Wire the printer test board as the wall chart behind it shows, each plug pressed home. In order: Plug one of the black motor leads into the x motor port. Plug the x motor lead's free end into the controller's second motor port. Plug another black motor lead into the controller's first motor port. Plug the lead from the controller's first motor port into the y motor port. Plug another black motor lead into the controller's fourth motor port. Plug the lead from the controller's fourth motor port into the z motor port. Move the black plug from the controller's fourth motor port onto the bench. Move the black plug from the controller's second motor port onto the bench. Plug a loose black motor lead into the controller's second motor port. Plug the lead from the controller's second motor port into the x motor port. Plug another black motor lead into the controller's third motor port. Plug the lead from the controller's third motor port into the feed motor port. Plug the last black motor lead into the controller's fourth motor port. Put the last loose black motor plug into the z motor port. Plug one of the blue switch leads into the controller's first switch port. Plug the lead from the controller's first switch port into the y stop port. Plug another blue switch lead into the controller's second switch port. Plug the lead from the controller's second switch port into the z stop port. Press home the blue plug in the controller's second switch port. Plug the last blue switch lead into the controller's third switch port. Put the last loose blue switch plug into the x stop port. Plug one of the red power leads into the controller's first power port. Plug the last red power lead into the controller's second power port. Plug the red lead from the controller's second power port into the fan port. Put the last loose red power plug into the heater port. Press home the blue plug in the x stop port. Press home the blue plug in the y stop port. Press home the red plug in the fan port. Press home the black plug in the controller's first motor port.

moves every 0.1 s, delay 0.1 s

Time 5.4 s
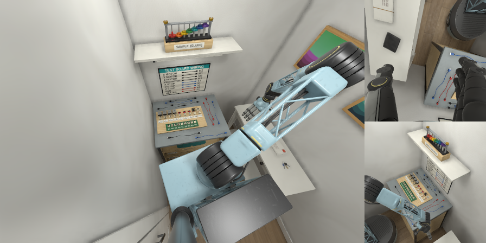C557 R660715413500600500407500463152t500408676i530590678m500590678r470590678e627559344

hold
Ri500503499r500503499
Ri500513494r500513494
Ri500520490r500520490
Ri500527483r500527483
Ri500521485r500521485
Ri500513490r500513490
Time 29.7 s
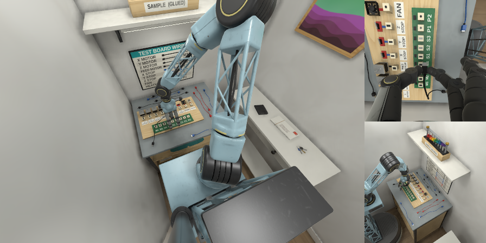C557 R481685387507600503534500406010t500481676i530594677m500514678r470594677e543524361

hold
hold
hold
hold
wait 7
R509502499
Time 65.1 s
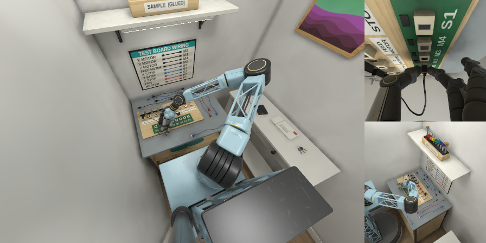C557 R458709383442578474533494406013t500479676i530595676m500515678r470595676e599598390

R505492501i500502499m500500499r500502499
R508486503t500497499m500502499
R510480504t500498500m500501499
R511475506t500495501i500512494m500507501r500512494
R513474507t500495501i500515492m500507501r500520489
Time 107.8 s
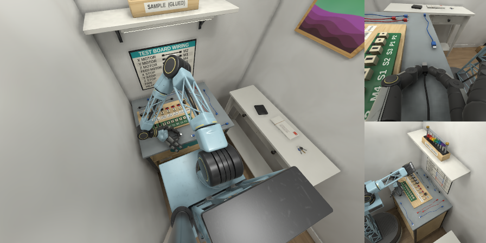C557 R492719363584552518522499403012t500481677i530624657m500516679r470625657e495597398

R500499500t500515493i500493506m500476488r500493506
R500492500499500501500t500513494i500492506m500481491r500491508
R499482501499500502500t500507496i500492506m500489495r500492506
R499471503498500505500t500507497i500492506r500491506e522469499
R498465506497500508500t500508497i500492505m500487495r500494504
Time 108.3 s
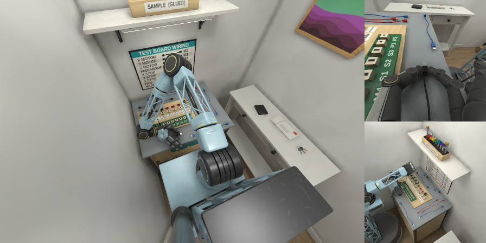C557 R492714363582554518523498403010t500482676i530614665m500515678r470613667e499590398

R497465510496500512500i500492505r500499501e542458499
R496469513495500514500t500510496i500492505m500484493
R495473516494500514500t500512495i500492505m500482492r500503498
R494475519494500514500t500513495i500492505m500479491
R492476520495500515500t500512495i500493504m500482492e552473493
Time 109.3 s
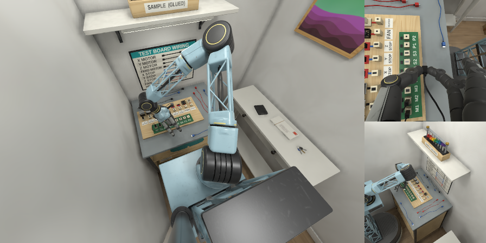C557 R484689380547588505527492404009t500482675i530597676m500515678r470606672e547562393

R490490517495500515500i500499500
R489490516494500515500t500514494i500498500m500478490r500502499
R489491515494500515500t500515494m500476489
R489491515495500515500t500516493m500475488e539514498
R489492515495500515500
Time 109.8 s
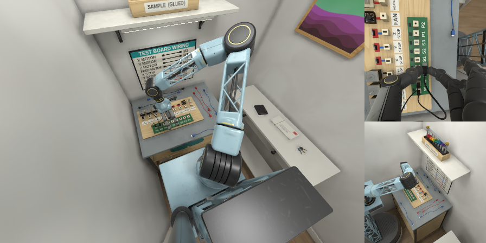C557 R478684387525597497529490405009t500483675i530594676m500515678r470607671e564563391

R489494515495500515500i500501500
R487495516494500516500
R486496517494499516500
R485497518495499515500
R484498518495500515500e524534504
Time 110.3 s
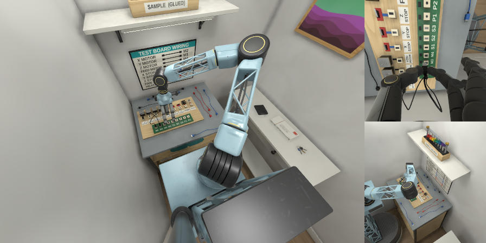C557 R471681395498599487532488406009t500483675i530595676m500515678r470608671e581574391

R480499518495500515500t500514494i500499500m500478490
R478502518495500516500t500515494m500476489
R473506518495500516500t500516493m500475488
R470509517495500515500e504547510
R469510513495500513500i500501500
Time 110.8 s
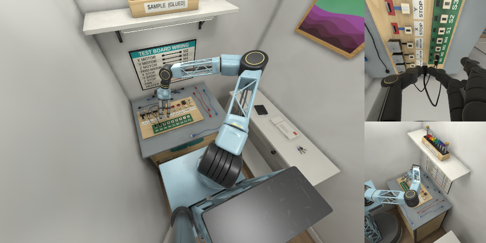C557 R458682405470593477536489407009t500483675i530594676m500515678r470608671e589598396

R472510510496500511500
R478507507498500509500
R485504505499500507500
R493502503t500514494i500499500m500478490
Rt500509497i500499501m500486494
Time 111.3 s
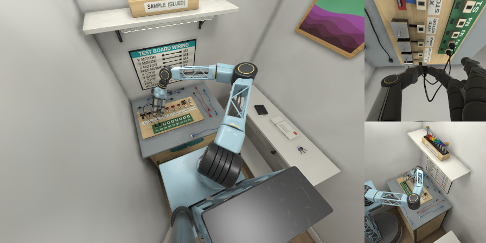C557 R447685409457586472538489408009t500483675i530595676m500515678r470608671e587609398

Rt500507498m500489496
hold
hold
hold
R499500499
R496503498
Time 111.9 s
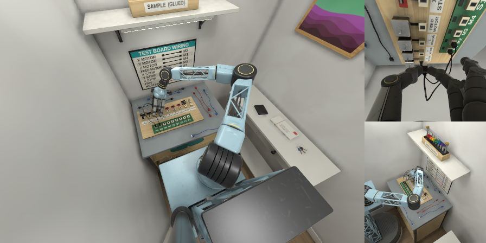C557 R446685409456585472538490408010t500482676i530594677m500515678r470608671e587610398

R493507497
R489512497500501501500
R486516496501501501500
R485518495501501501500e490512505
R485518495501500501500t500508497i500501499m500487495
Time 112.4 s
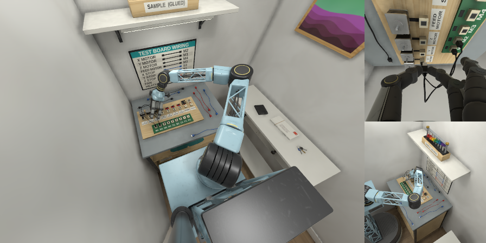C557 R440691407455585473538491408010t500482676i530594677m500515678r470608671e583613401

R487520495501500502500m500488495
R488520495
R490519495t500509497m500486495
R493516497501501500500t500508497m500488495
R496513498
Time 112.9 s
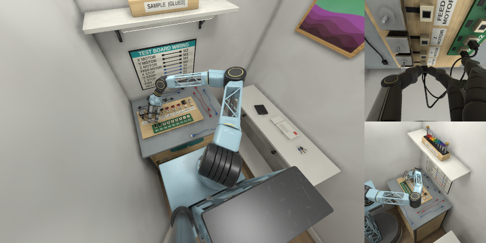C557 R435701405454585474537492408010t500482676i530596676m500515678r470608671e578617402

R498509498
Rt500510496m500485494
Rt500511496m500482493
Rt500513495m500480491
Rt500515494m500478490
Rt500516493m500475488
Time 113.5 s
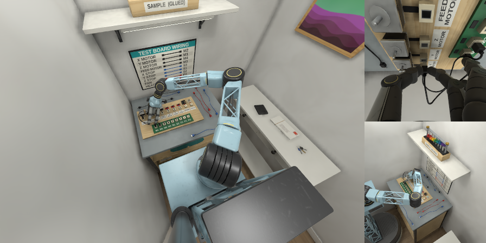C557 R434703405454585474537492407009t500482676i530596676m500515678r470608671e577618403

Rt500517493m500474488
hold
hold
hold
hold
hold
hold
hold
hold
hold
hold
Rt500516493m500475488
Rt500514494i500498501m500477490
Rt500513495m500480491
Rt500508497i500498501m500487495
Rm500488495
hold
Rt500508497
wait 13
R500502501
R499504502
R499505502
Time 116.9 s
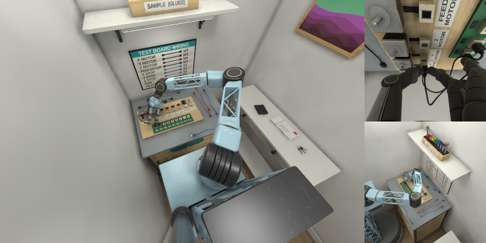C557 R434704405454585474537492407010t500483676i530594676m500516678r470608671e577618403

R499505502e501507500
R500503501
hold
Ri500501500m500486495
Rm500487495
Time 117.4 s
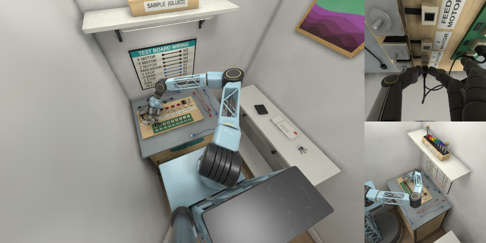C557 R434705406453585474537492407010t500483676i530594676m500516678r470608671e577620403

hold
Ri500499500
hold
R500500500500499500500
R500500499
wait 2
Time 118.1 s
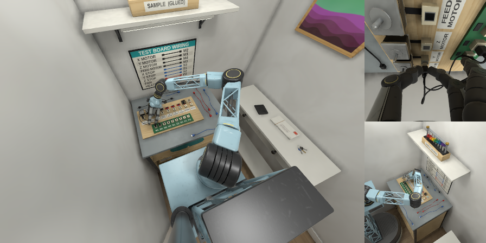C557 R434705405454585474538492408010t500483676i530594676m500516678r470608671e577620403

R501501500
R501503500
R500504501
R500504501t500509497m500484494
R500504500t500511496m500482493
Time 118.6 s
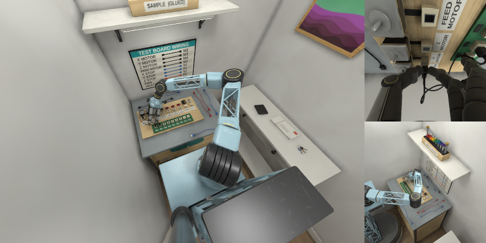C557 R434706406454585474538492408010t500483676i530594676m500516678r470608671e577620403

R500504499t500513495m500479491
Rt500514494m500477490
Rt500516493m500475488
Rt500517493m500474488
hold
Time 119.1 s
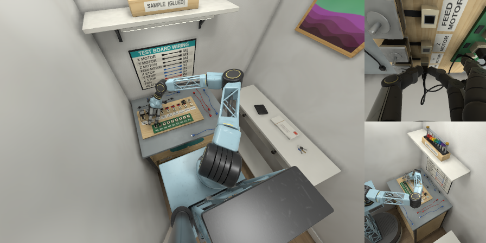C557 R434706406454585474538492408009t500483675i530594676m500515678r470608671e577621403

Rt500519491i500501500m500470484
R499503500500500501500t500522489m500465481
R499504500t500523489m500464480
R499505500i500499500
R498506500
R498507499
R499507499
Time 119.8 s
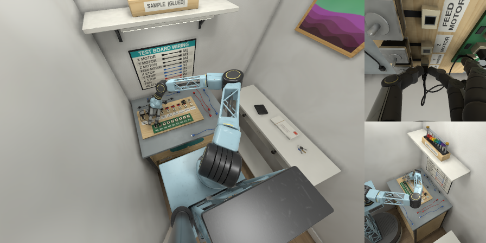C557 R434707406453584474538493408008t500484675i530595676m500515678r470608671e577622403

R499507499
R499507499
hold
hold
R498504499
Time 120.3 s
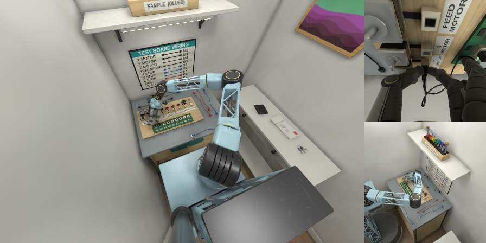C557 R434708406453584474538493408008t500484675i530595676m500515677r470608671e577622403

R499502500
R499500500
R499499500
R498499500
hold
R499499500
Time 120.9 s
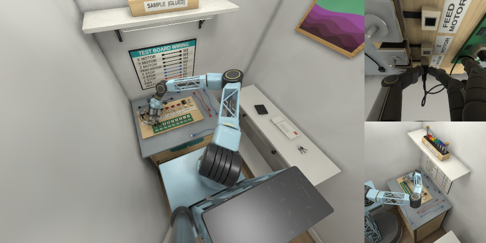C557 R434708406453584474538492408008t500484675i530595676m500515678r470608671e577622403

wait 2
R499500500t500520491i500502499m500467483r500502499
R499501500t500510496i500513493m500481492r500508494
R499500501t500499500i500519490m500498499r500511492
R500498501t500494501i500526484m500505501
R503494501t500493501i500528481m500504500r500508494
R506489501t500492501i500531478r500505496e506499498
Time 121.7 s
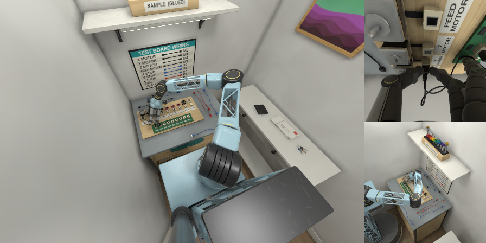C557 R434708406453584474538493408013t500483675i530603673m500520679r470617664e577621403

R509481502t500493501i500527478m500501499r500505496
R511475504i500522480r500506495
R513470506t500497500i500516484m500503500
R514469507i500514485
R514472507i500501500e511490495
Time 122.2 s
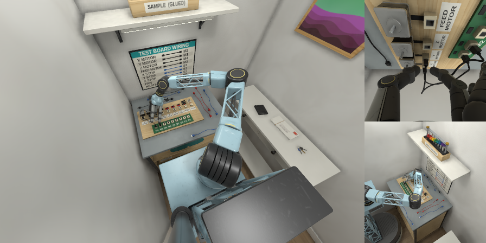C557 R438699408452584475538494408023t500475676i530631650m500522678r470624658e582618401

R512477506i500494506
R508484504i500493507
R504489503i500494506
R502496501
hold
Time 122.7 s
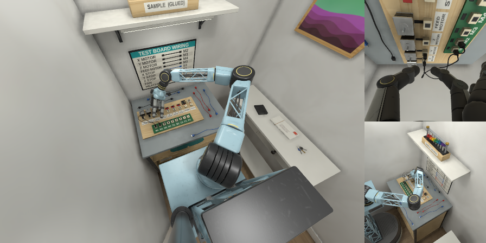C557 R443688411453584474538493408026t500474676i530627655m500524678r470625657e586613399

R501500500
hold
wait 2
R505499505500501498500
R511497512501501496500
R518496521502503493500
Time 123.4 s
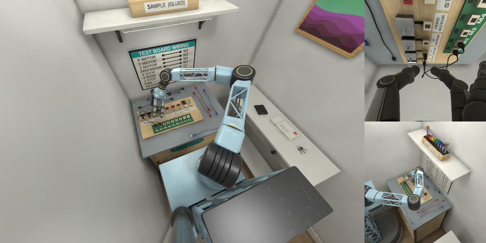C557 R445687412454585474537492407026t500474676i530625657m500524678r470625657e587610398

R523497527502504490500e498479498
R525497532503504489500
R525498533503504489500
R523498533503505488500
R521501532503505488500e487482502
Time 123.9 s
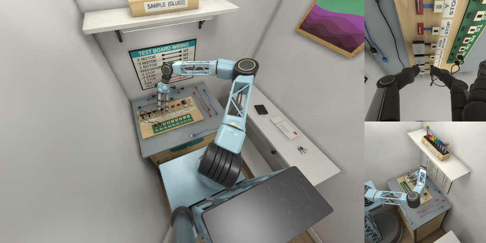C557 R457686428468593481529491405026t500474676i530625657m500524678r470625657e584599398

R519505533503504489500
R519510534503504490500
R517514535503504490500
R514518535503504490500e479502507
R513523534502503490500
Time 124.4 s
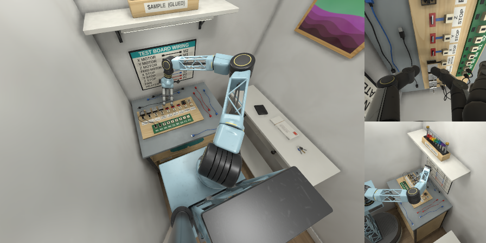C557 R467690443482597486521490403026t500474676i530625657m500524678r470625657e578596399

R512526531502503491500
R511527527503503492500
R510528522503503493500
R508529516e489514506
R505528510501501498500
